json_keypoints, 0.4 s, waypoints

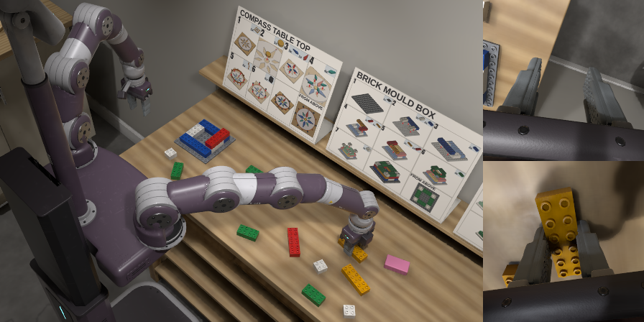R 521 -521 17, 3 0 -100, 99 -15 3, 31. L 394 320 132, 0 0 -100, -19 98 0, 48. Base. Camera -405 -883 1448, 49 44 -75, 69 -73 2
{"right": {"points": [517.2, -521.2, 136.7, 495.6, -517.6, 16.0, 546.0, -525.0, 17.5]}, "left": {"points": [394.5, 321.0, 251.5, 387.5, 354.1, 131.4, 400.8, 286.9, 131.7]}, "base": [0.0, 0.0, 0.000]}

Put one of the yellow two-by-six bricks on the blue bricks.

{"right": {"points": [512.8, -507.3, 179.9, 495.2, -504.9, 59.4, 536.1, -510.2, 60.4]}, "left": {"points": [394.5, 321.2, 251.5, 387.5, 354.1, 131.4, 400.7, 286.9, 131.7]}}
